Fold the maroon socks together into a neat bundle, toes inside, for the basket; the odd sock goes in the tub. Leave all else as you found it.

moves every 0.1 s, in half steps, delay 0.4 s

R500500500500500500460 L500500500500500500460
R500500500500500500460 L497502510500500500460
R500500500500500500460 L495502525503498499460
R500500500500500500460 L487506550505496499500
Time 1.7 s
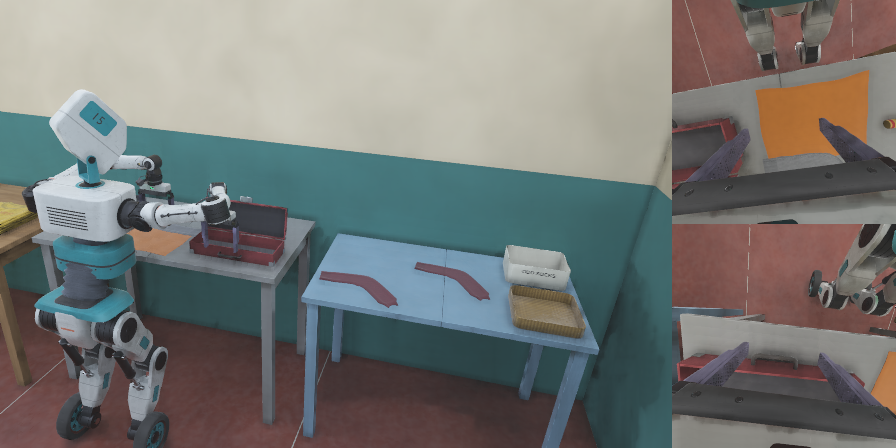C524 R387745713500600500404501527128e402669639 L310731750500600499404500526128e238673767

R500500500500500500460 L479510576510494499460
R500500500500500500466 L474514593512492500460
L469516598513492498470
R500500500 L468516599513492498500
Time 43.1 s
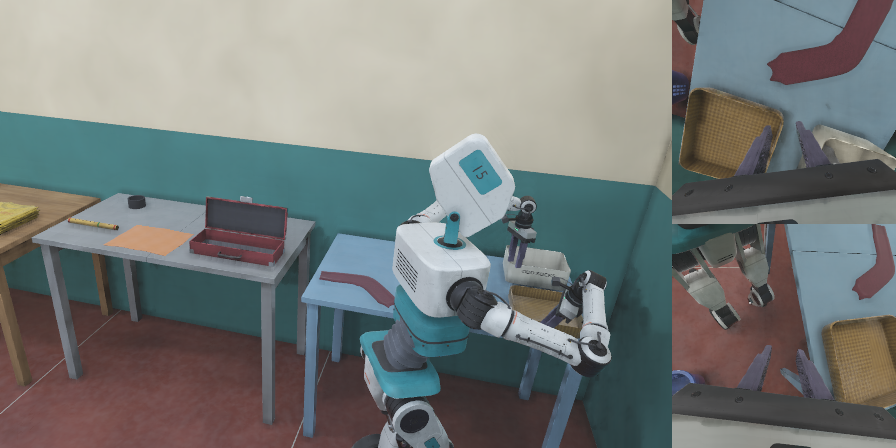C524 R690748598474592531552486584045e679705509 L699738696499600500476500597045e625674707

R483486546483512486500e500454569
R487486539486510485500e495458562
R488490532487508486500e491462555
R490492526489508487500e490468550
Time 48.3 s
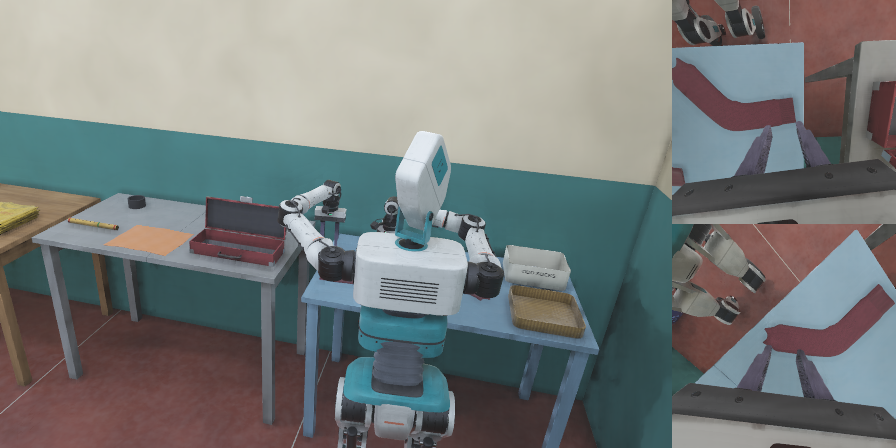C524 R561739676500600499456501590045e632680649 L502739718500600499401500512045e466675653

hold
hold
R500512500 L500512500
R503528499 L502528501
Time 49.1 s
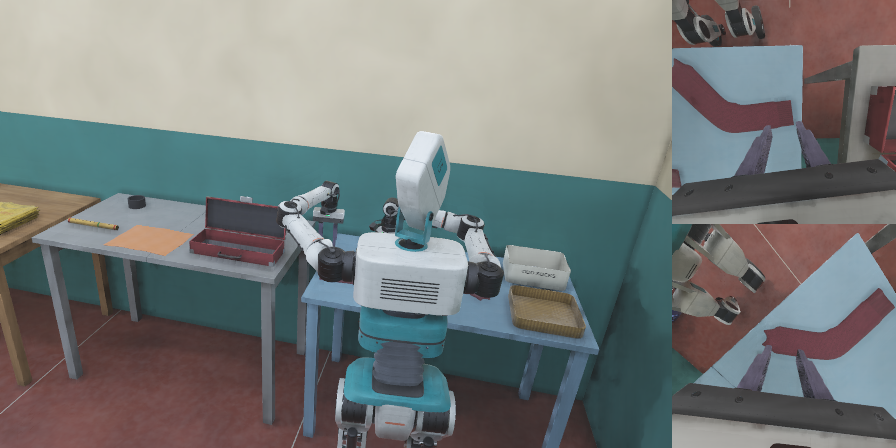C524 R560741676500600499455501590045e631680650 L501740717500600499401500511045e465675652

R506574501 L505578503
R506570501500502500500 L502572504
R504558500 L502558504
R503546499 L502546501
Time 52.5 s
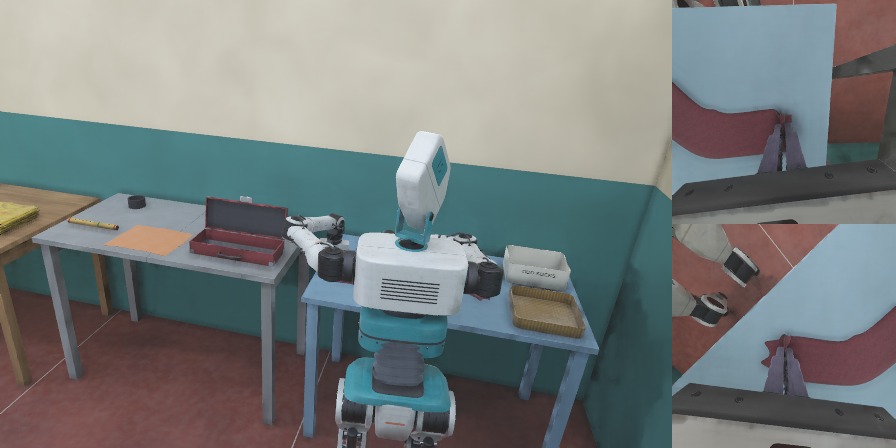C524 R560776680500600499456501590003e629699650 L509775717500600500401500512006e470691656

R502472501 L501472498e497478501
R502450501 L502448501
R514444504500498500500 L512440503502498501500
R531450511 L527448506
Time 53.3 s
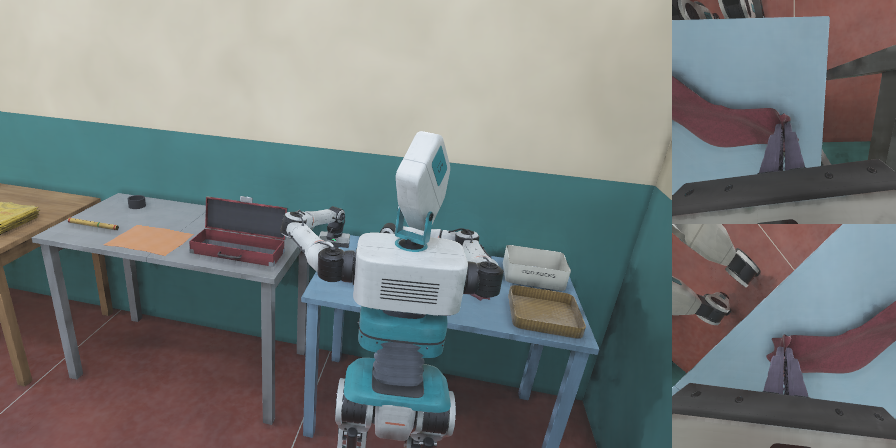C524 R562767681500600500455500590003e631694650 L509766717500600500401500511004e469686655

R591468534500492500500 L580468518512492500500
R592468532500492500500 L578466517512492500500
R592468532500490500500 L578466517512492500500
R592468532499490497500 L577468519513492498500
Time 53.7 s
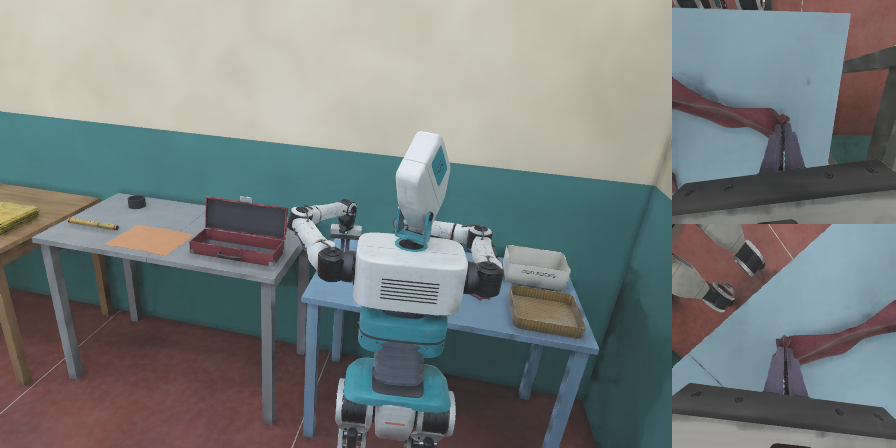C524 R574759685500600500452500588003e642689648 L521758720500600505400500507004e476682658

R590468531499492497500 L577470519511492497500
R584470530500492500500 L576470516510492499500
R568476525500494500500 L563476511509492501500
R546484517501496498500 L541484505507494500500
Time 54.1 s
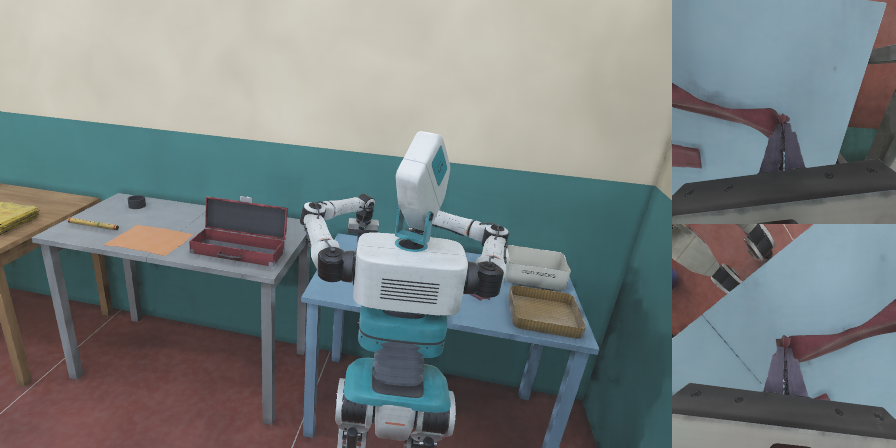C524 R597751694499600499445500584003e655686644 L540750724499599514400499500004e488679662

R523492508 L519492504
R509496505
hold
hold
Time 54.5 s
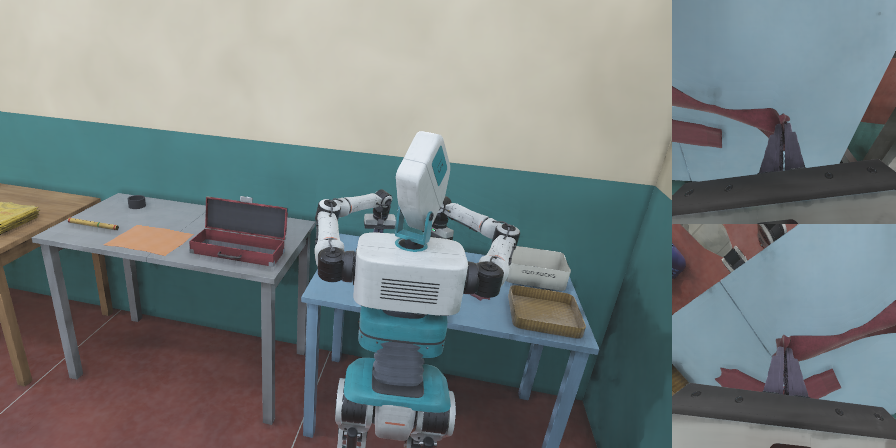C524 R615744700499600499441500581003e662683641 L557743727499598521400500494004e502676663

hold
hold
hold
R499502497
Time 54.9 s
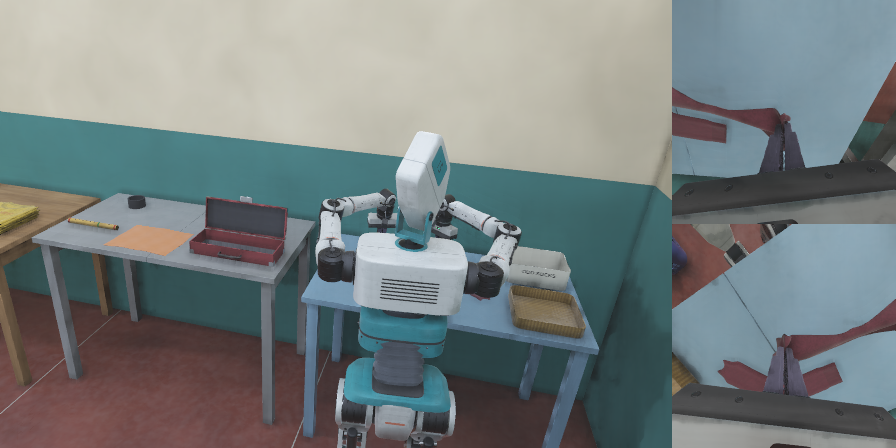C524 R618743701500600499440501580003e662683640 L559742728499597523400501493004e503676663

hold
R500500500
hold
hold
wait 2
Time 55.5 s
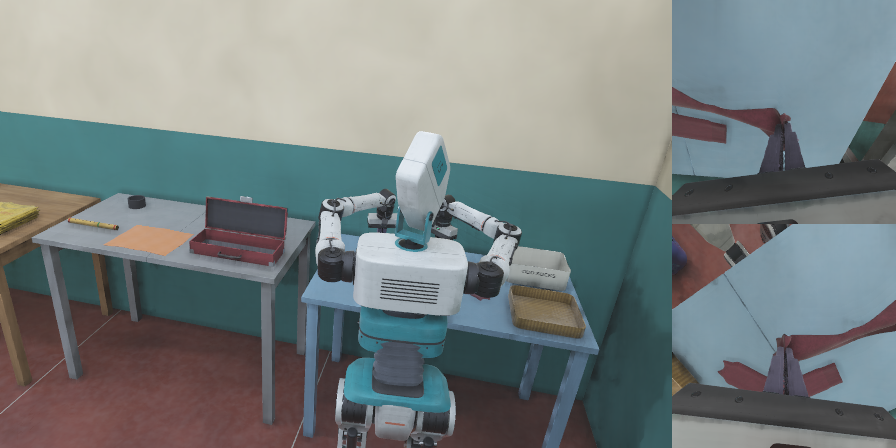C524 R618743701500600500440500580003e663683640 L559742728499597523400501493004e503676663

B504500495
B514500482
L502502501 B528499466
R503504502 L505504503 B540498452
R504504500 L505504503499500502500 B548497441
R503502499 B552497435
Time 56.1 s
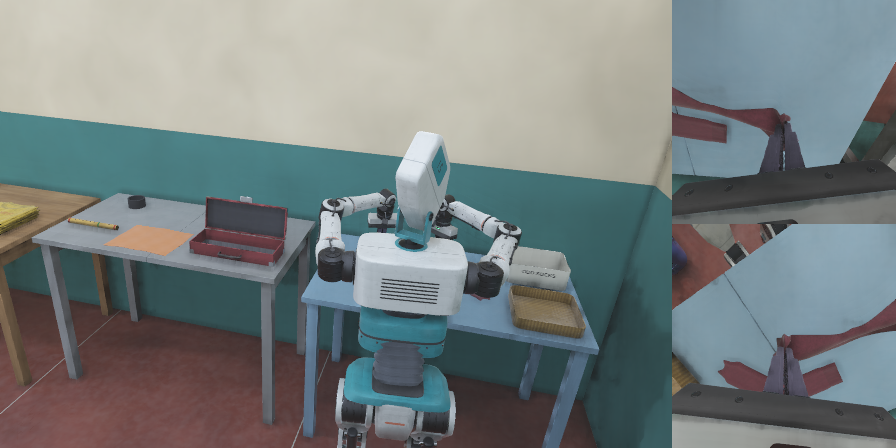C524 R619743701500600500441500580003e663683640 L560742728499597523400501493004e504676664

L503500499 B553497434
B550497438
B543498447
B533499459
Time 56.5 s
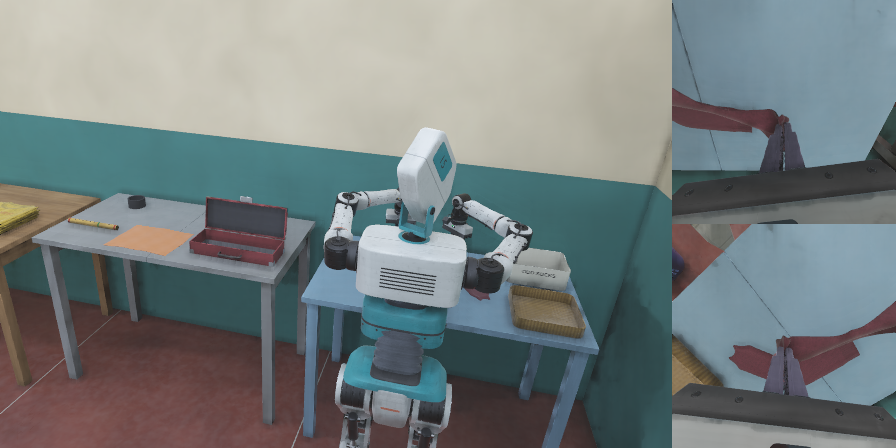C524 R640743708500600500452501588003e675683641 L586742743502597522400501507004e521676687

L497496498 B520499474
hold
R496498500 L494496499
hold
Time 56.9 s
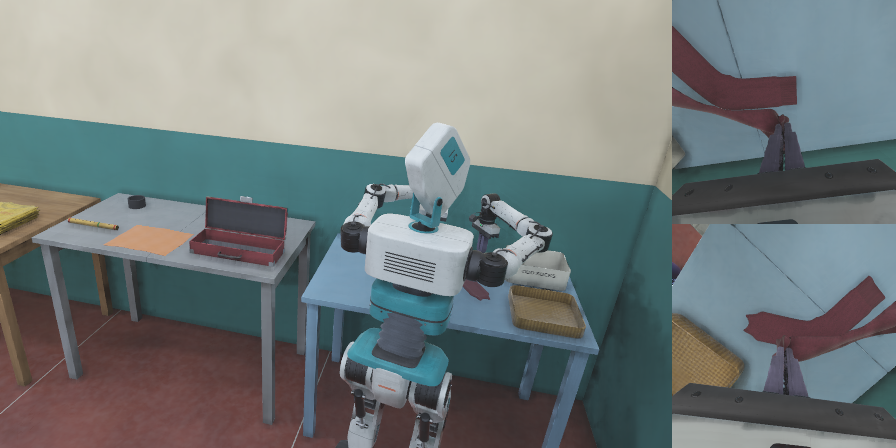C524 R670744713500600499470500595003e692683641 L624743757506598521403500526004e550676714

hold
hold
hold
R500498500 L500500500
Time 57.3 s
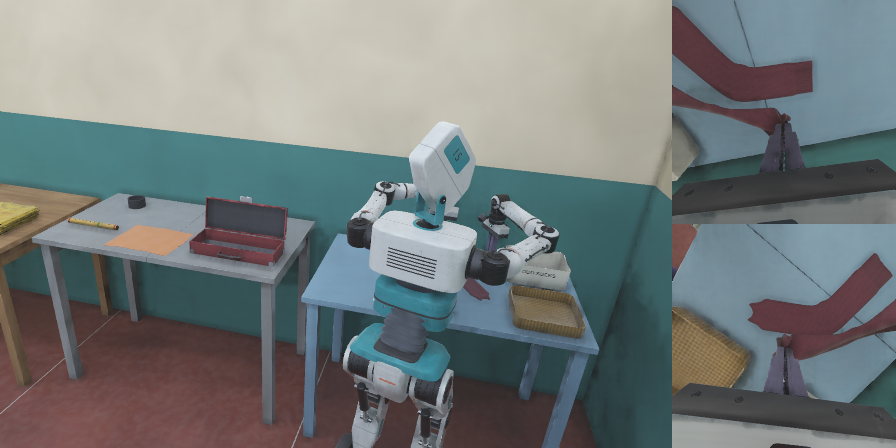C524 R677743713500600499474500597003e696683640 L632742759507597522405500530004e557676720

hold
hold
hold
hold
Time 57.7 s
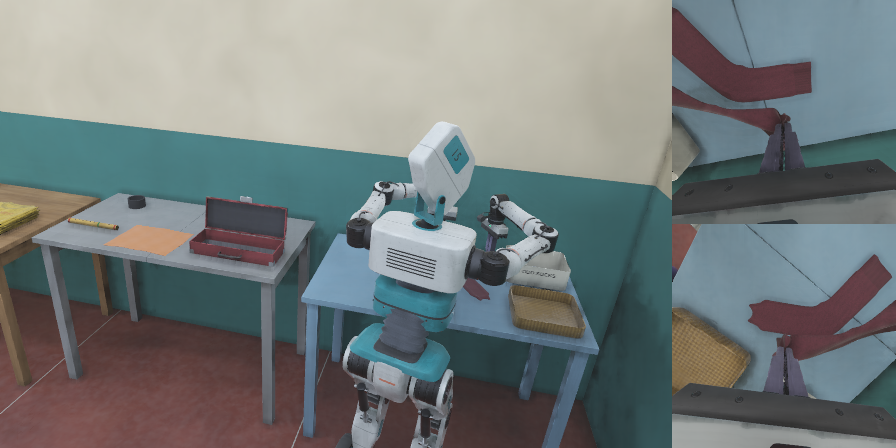C524 R677743713500600499474501597003e696683640 L632742759507597522405500530004e556676720

hold
hold
R496510495 L498510496497500501500
R492522491 L492522491495500501500
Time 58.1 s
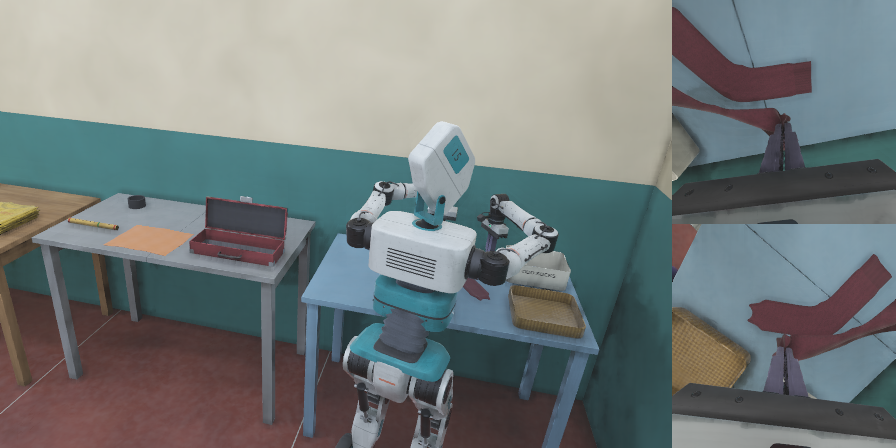C524 R677743713500600499474501597003e696683640 L632742759507597521405500530004e557676720

R486542485 L486542485492502502500
R478556478 L481558480489502503500
R475564476500502500500 L479566476488502505500
R475564476 L478568474485502505500
R474558473 L475562474485500505500
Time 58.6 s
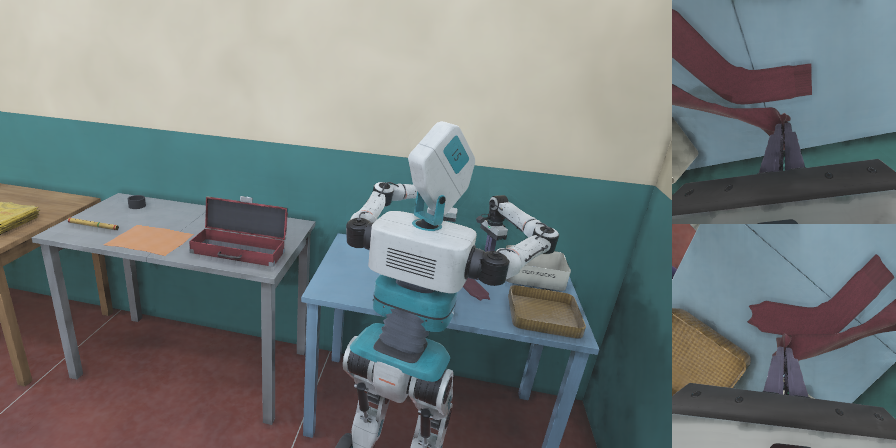C524 R676745712500600500474500597003e696684639 L632744759507598520405500530004e556677720

R476552473 L474554478488500505500
R475548474 L475546476489500503500
R476542477 L476544477489500503500
R483538481 L482538483491500504500
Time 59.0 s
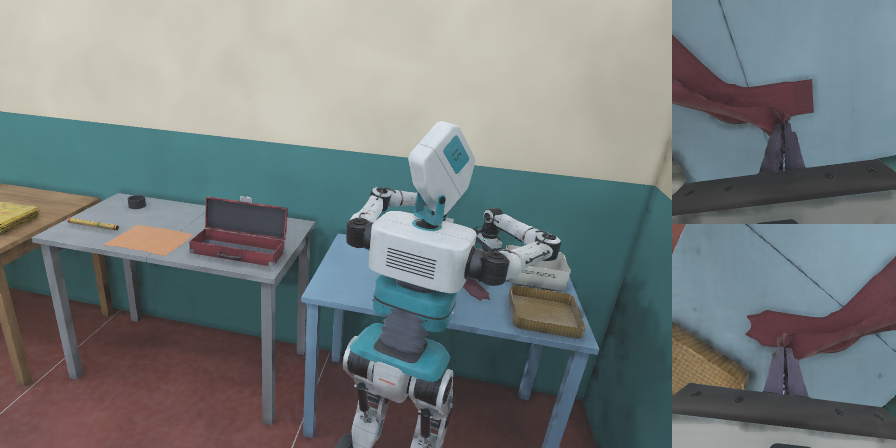C524 R671759707500600500475501597003e698690637 L627758753504599510405500531004e554684722

R491534488 L488532489
R496524495 L496520495497502501500
R498516499 L498512499
L501506498
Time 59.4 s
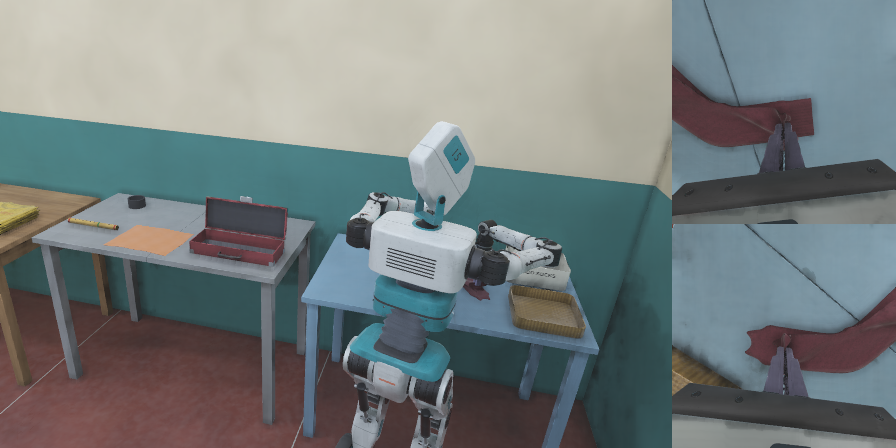C524 R665770701500600500475500597003e700695634 L621769748501600501405500531004e551689723

hold
hold
hold
R500502500499500502527 L500502500500500500526
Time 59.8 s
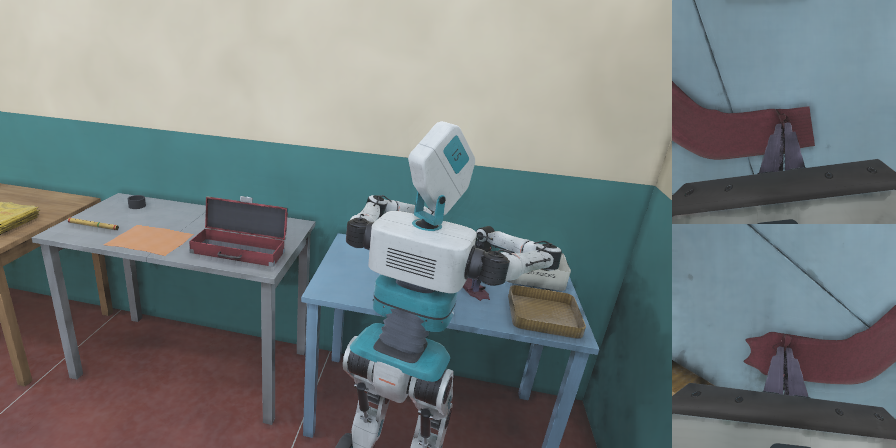C524 R664775700500600500475500597003e700698634 L620774747500600498405500531004e551692723

hold
hold
hold
hold
hold
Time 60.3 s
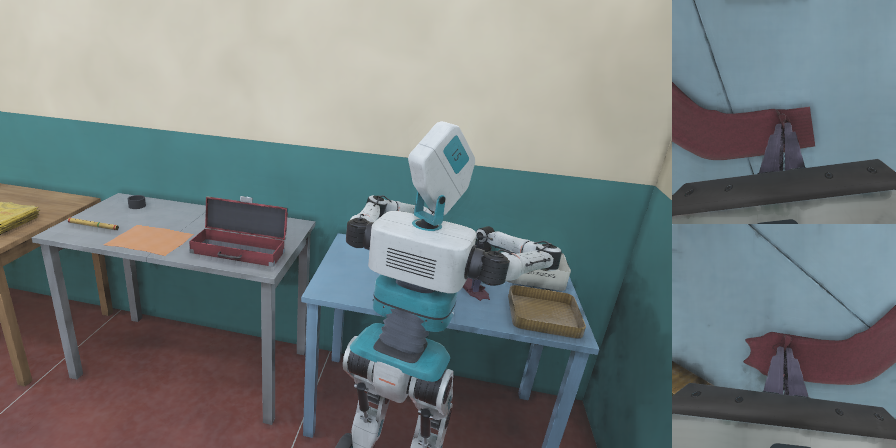C524 R664775700500600500475500597003e700698634 L620775746500600499405500531004e551692723

R500494500 L502494501
R500484500 L500482500
R499466502 L497464501
R497448505 L492448502
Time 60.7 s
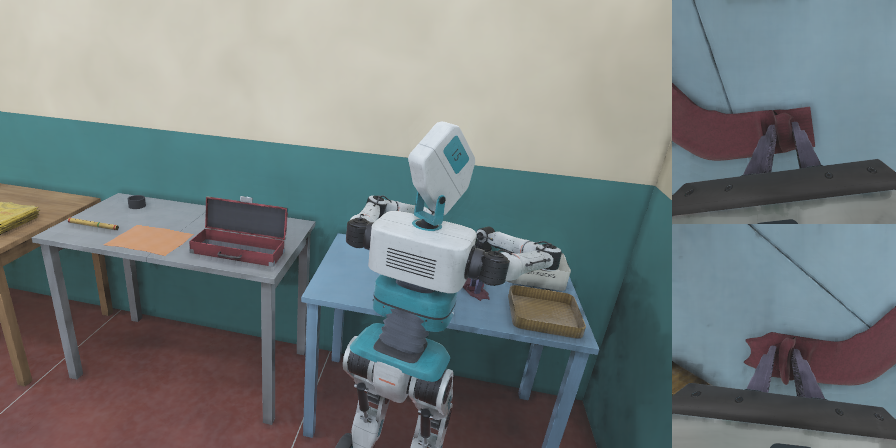C524 R664776700500600499475501597030e700698634 L620775746500600499405500531030e551692723

R495448513499496497500 L479442504
R494460527500492496500 L457446507
R491472539502488497500 L436456512
R489482547502486497500 L420462514
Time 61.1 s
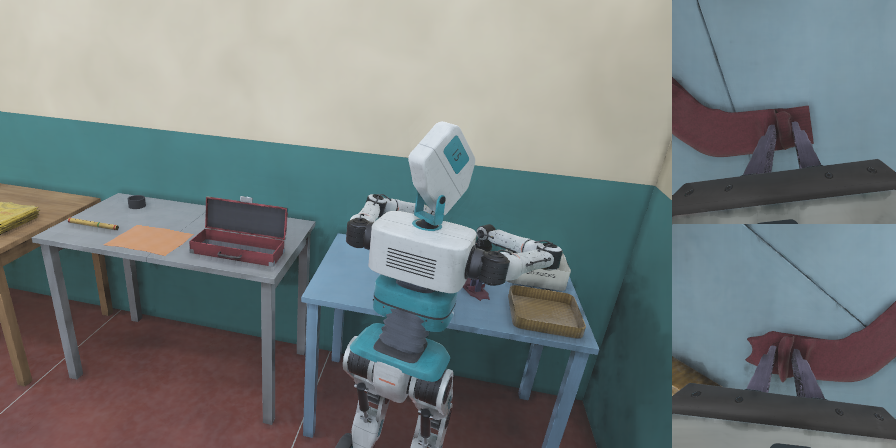C524 R664772700500600499475500597030e700696634 L620771747500600499405500531030e550690723

R487486550503486495500 L412466512
R488488553503486495500 L409468510
R489488551503484495500 L409470510e421478494
R487490550503484495500 L412470512
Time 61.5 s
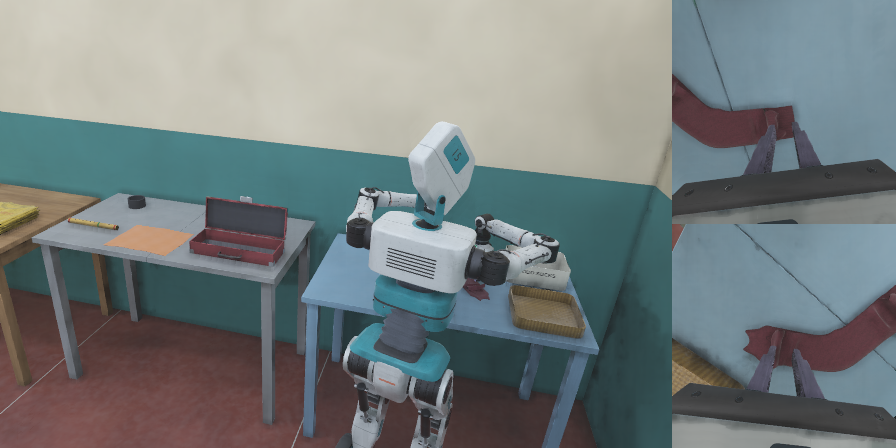C524 R663762705502600500469500595030e697692638 L611759748500600499405500531030e540684725

R488490549503486495500 L415470511
R490488550503486495500 L418470510
R492490542503488495500 L433474508
R493494528502492497500 L453482505
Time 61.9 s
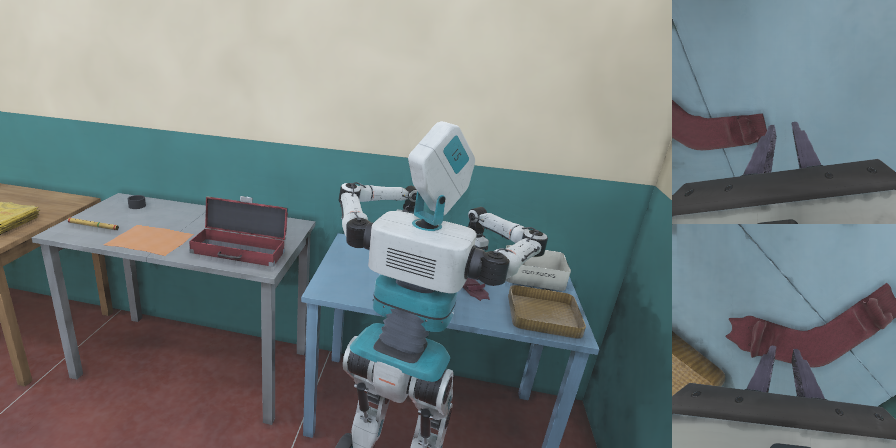C524 R660760715505600501460500592030e689690647 L593752750500600499405501532030e520680725

R497496517 L475488504
hold
hold
hold
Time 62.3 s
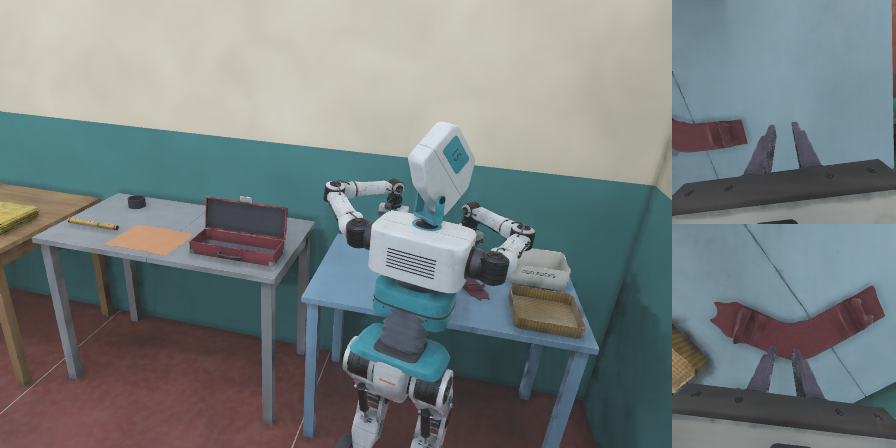C524 R658757726508600503450501587030e681689654 L575746753500600499405501531030e505678721

R499510502500498500520
R498524503
R496540502
R497552501
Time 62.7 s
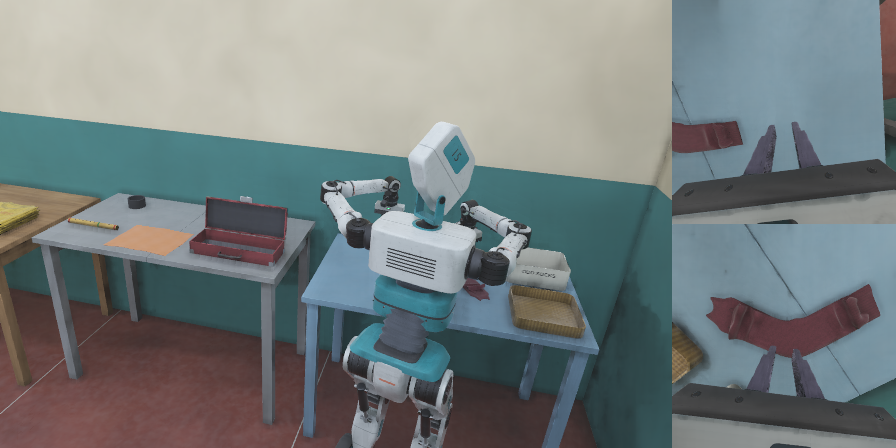C524 R657757729509600504448501585030e679688656 L570743753500600499405500532030e503678721

R499556502
R501552503503498499500
R498542503
R501532503500500500500
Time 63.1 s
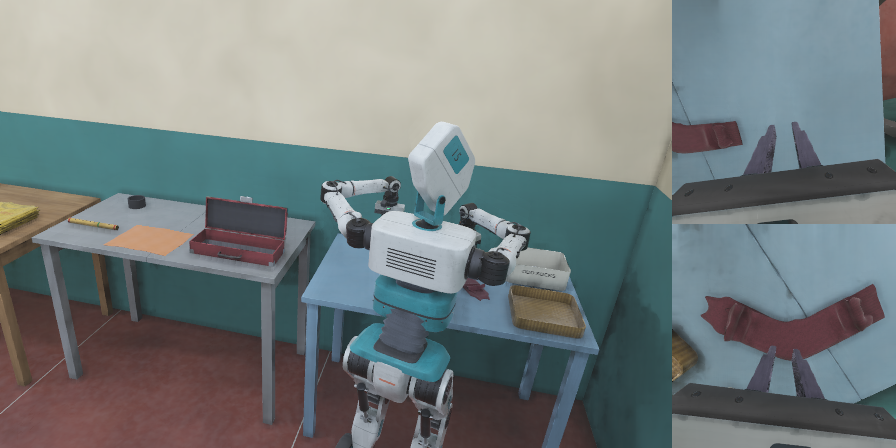C524 R656762730509600504447501585030e678691656 L570744753500600499405500531030e503678721

R500524500
R500516500
hold
hold
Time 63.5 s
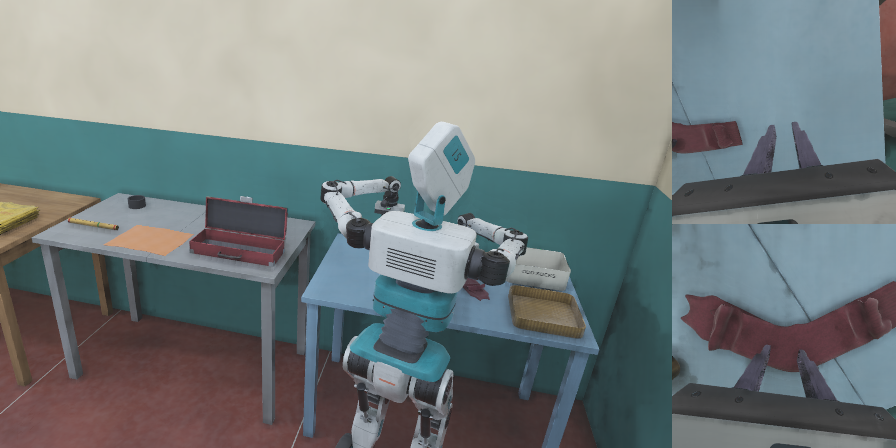C524 R656773730509599505447500585050e677696656 L570744753500600499405500531030e503678721

hold
R498506499500500500490
R498506499500500500490
R500506500500500500490
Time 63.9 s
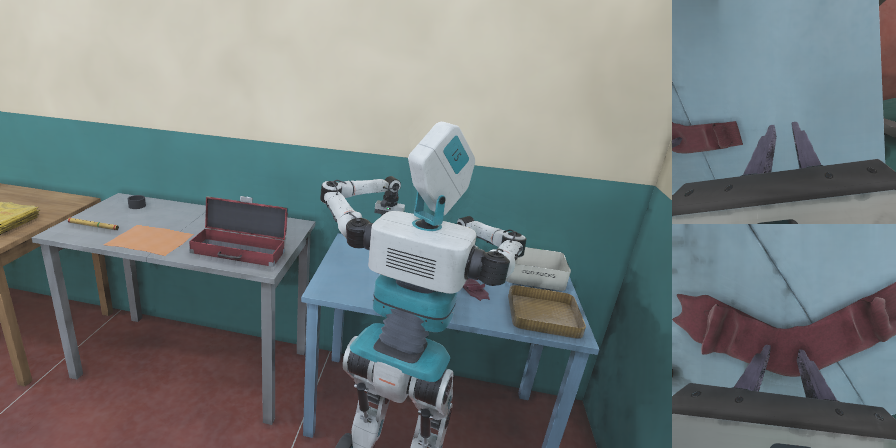C524 R656776730509599505447501585050e676698657 L570743753500600499405500532030e503678721

R501506498500500500490 L499500502
R501506498500500500490
R501506498500500500490
R501506498500500500490
R500506500498500499490
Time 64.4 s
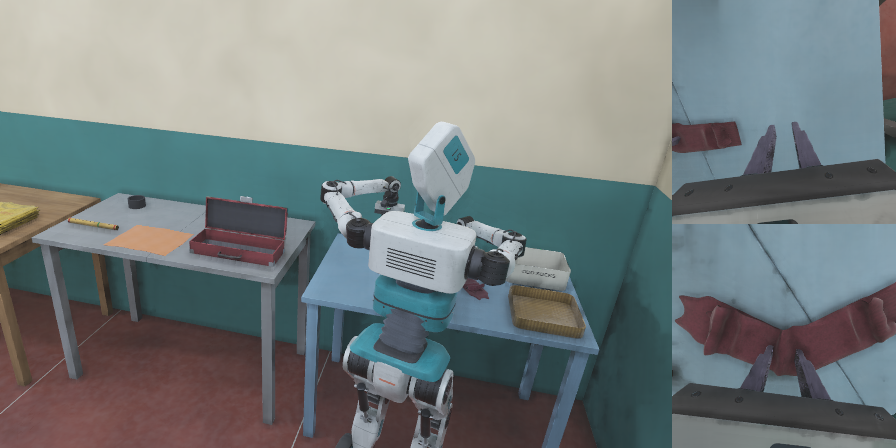C524 R656776730509599505447501585040e677698656 L570744753500600499405500531030e503678721

R500506500498500499490
R501506498500500500490
R501506498500500500490
R501506498499500502490
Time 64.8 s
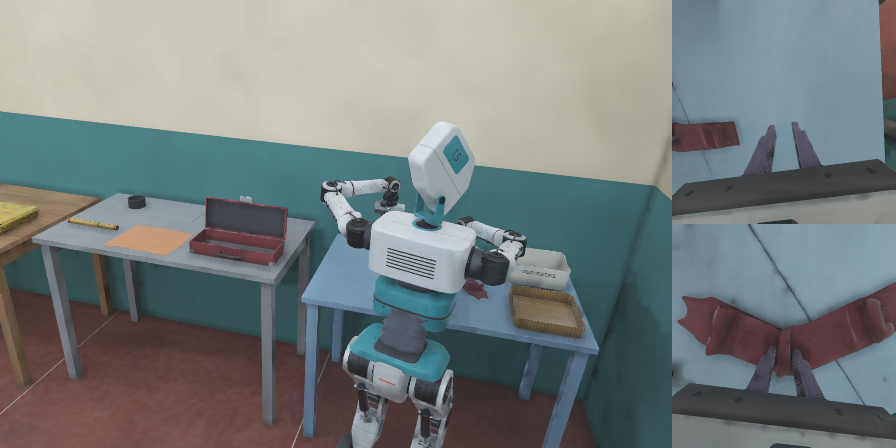C524 R656776730509599506447500585030e677698656 L570743754500600499405500531030e503678721

R499508497499500502490
R499508497500500500491
R501506498498500499494
R501506498498500499494
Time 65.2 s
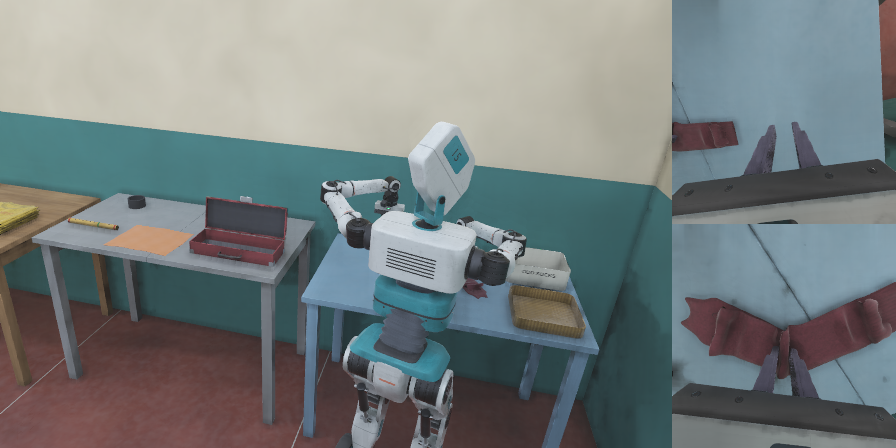C524 R656776730509599505447500585020e677698656 L570743753500600499405500531030e503678721

R499506497500500500494
hold
hold
hold
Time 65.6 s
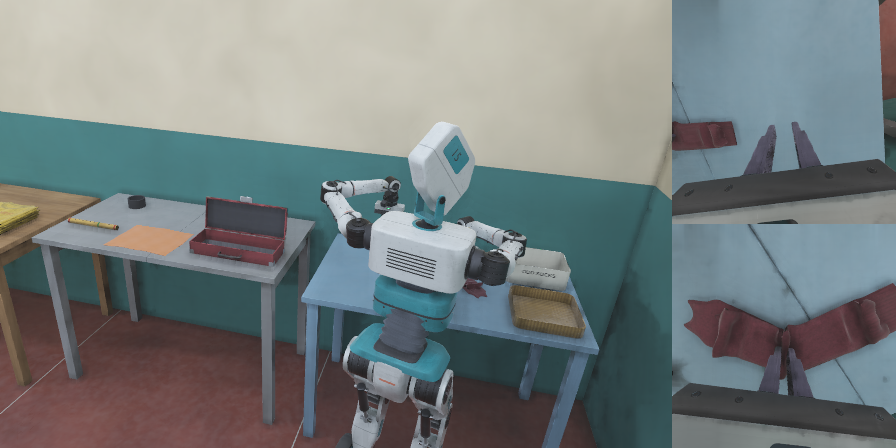C524 R656776730509599505447500585011e677698656 L570743753500600499405500531030e503678721

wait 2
R496498500
R491484504502498504500
R482462508508496507500
R474442508510494506500
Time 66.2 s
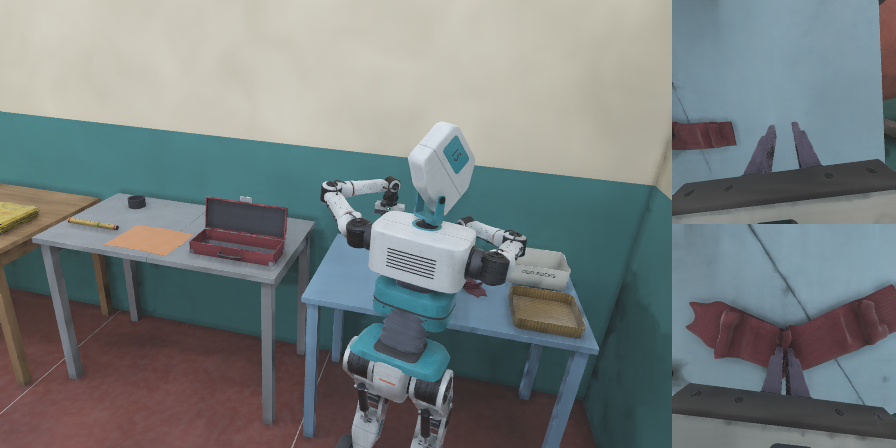C524 R656776730509599505447500585006e677698656 L570743754500600499405500531030e503678721

R464430514511492509500
R456426521512490511500
R447422525515488513500
R441420526517486514500
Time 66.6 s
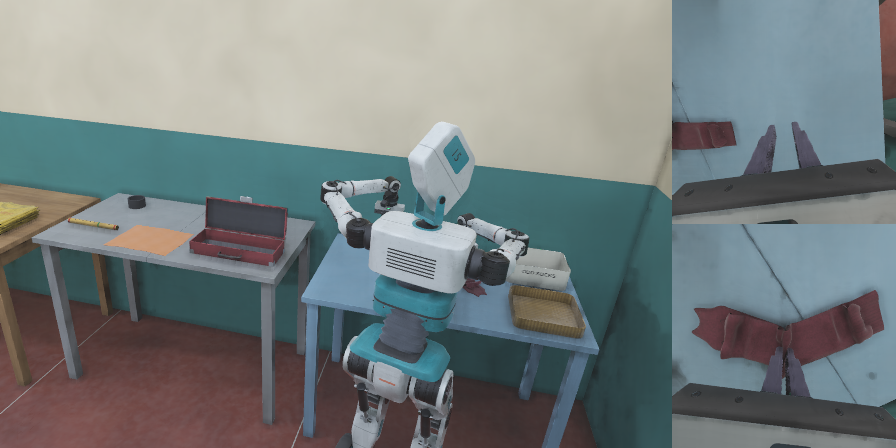C524 R653770731506599509445495583006e678696656 L570744754500600499405500531030e503678721

R442418529517484514500
R441414531515484513500
R441414526515486513500
R446418522515488513500
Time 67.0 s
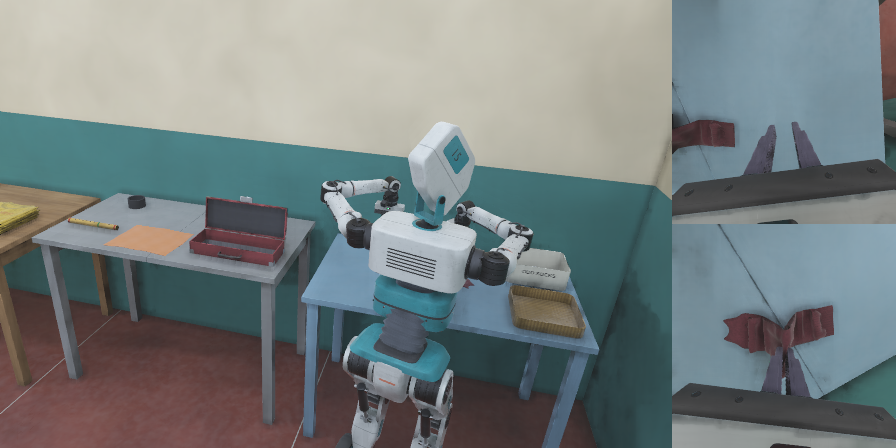C524 R643753736496598520439482577006e680690655 L570743754500600499405500531030e503678721

R458436517512490511500
R471458511508492509500
R490480506506496506500
R505498499505500503500
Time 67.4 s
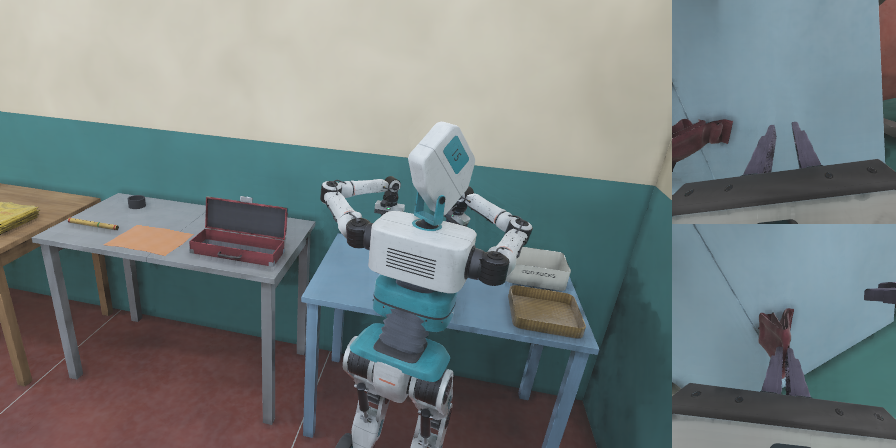C524 R630734742483594531434466567006e678684656 L570744754500600499405500531030e503678721

R524516491502500504500
R538532482502500504500
R548544477502500504500
R551550476502500504500
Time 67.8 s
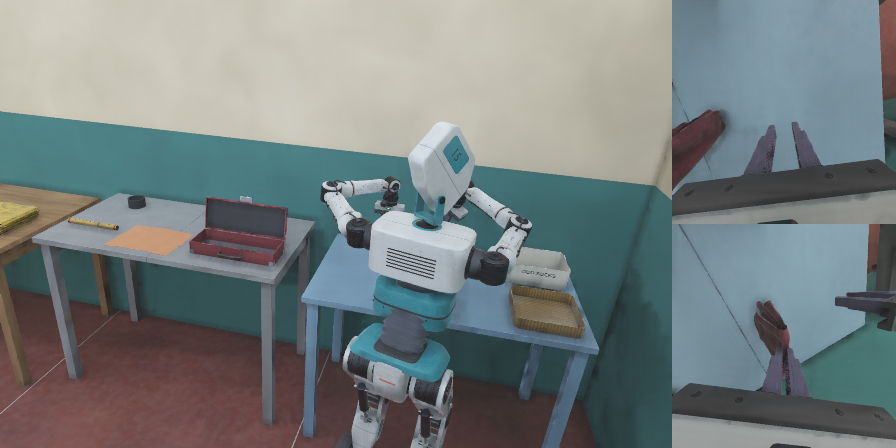C524 R625726744477591535433459562006e677681656 L570744754500600499405500531030e503678721

R553556475502498504500
R556560475502498504500
R558562476504500505500
R559560474
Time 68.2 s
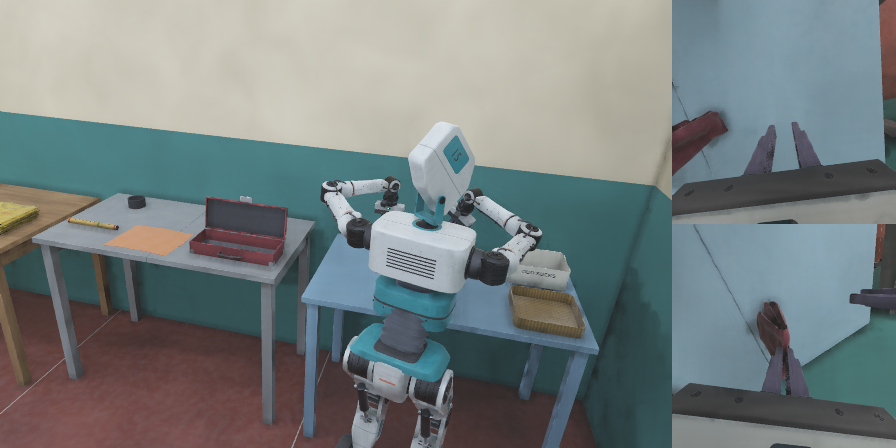C524 R634734740475589537434456561006e686686651 L570743754500600499405500532030e503678721

R558558476502500504500
R555560476504500505500
R556560475504500505500
R557558473
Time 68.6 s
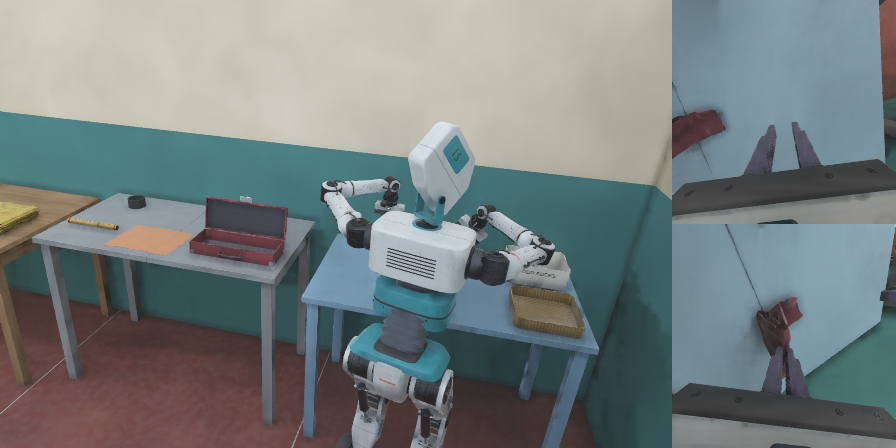C524 R644745735472588539435453560006e695695640 L570744754500600499405500531030e503678721

R550552478503500502500
R540548482503500502500
R534540485502500504500
R527532490
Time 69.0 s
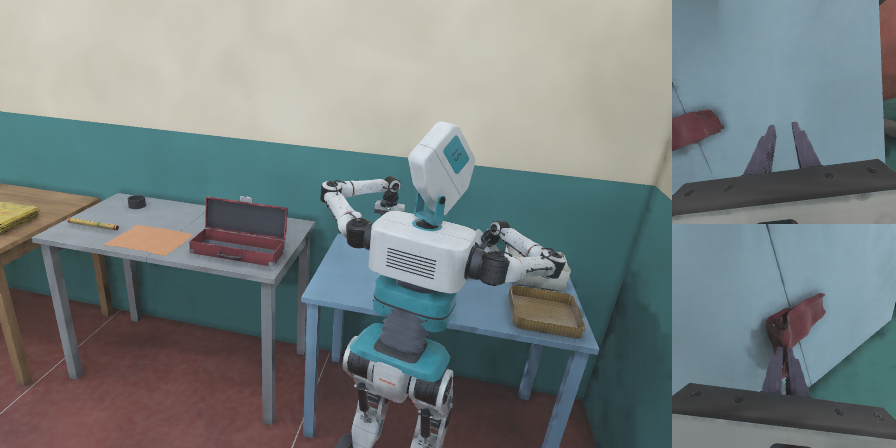C524 R657758729470586541437449559006e702703629 L570744754500600499405500531030e503678721

R517522494
R509516496
R505508499
hold
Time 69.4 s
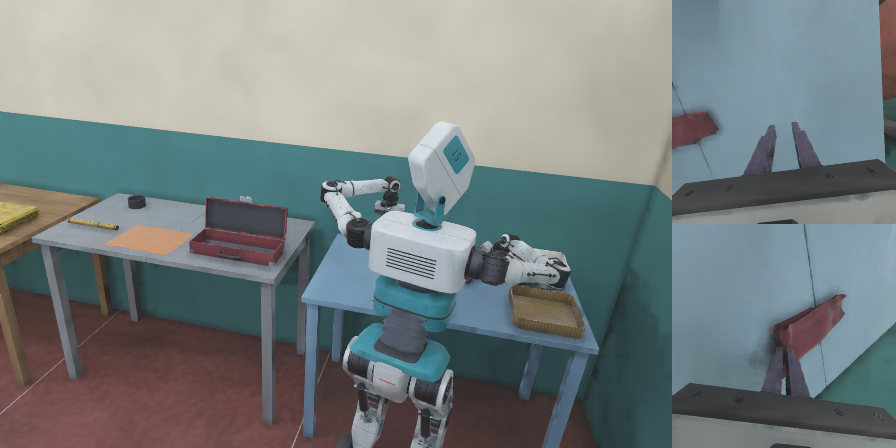C524 R668770725467584543438446557006e704708622 L570743754500600499405500531030e503678721

hold
hold
R498500499502500501524
hold
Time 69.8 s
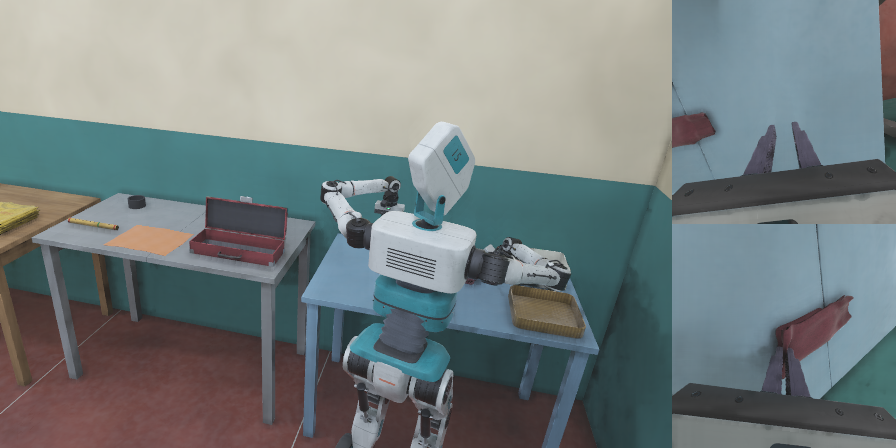C524 R670773724468584543438447557006e704710620 L570743754500600499405500531030e503678721

R500500500
hold
hold
hold
R501494498
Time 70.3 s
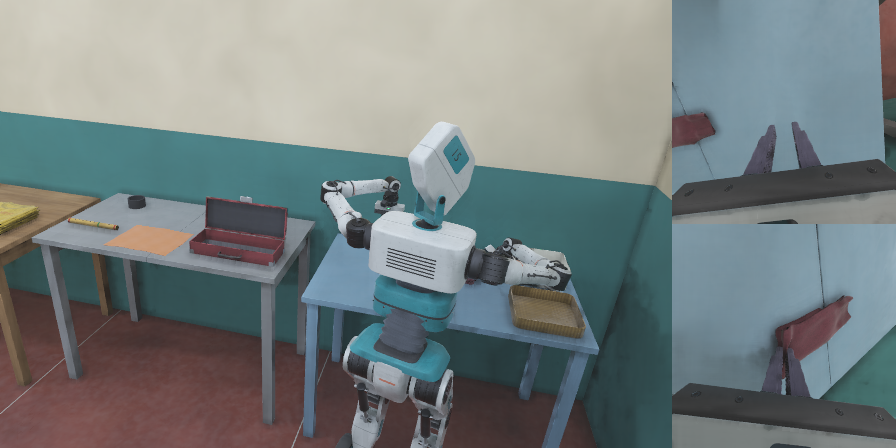C524 R669773724467584544438446557006e705710620 L570743754500600499405500531030e503678721

R504486493
R511470485
R516454477e516472477
R518446473498500499500
R514448476498498496500
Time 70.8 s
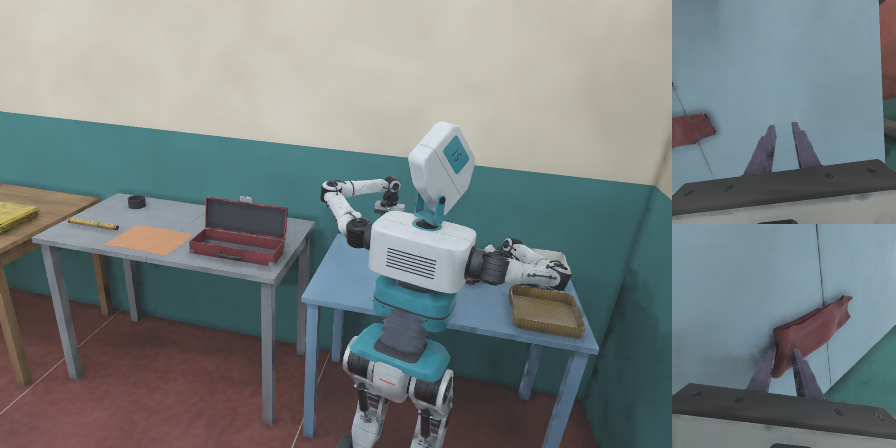C524 R669772724467584544438446557030e705710620 L570744754500600499405500531030e503678721

R501458487495494493500
R485470503491490488500
R468482516488488481500
R460492525485486478500
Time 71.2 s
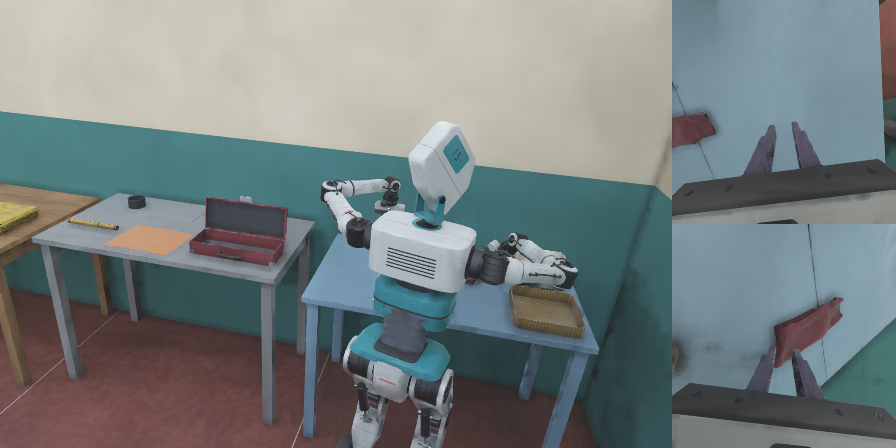C524 R673763719468584544438446557030e708705615 L570743754500600499405500532030e503677721

R458496529483484477500
R455496530483484477500
R454492531484486475500
R455492530484486475500
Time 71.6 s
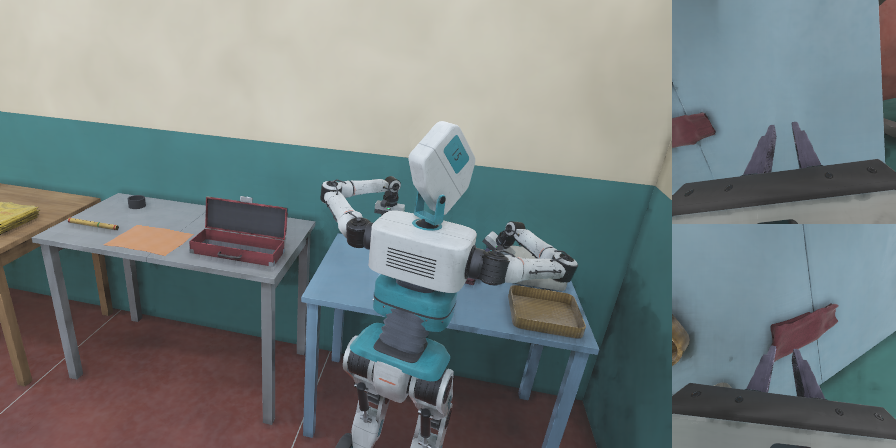C524 R670756719473589537430456556030e706700621 L570744754500600499405500531030e503677721

R455490530486484476500
R458490529485484478500
R467492525488488481500
R476496518492492486500
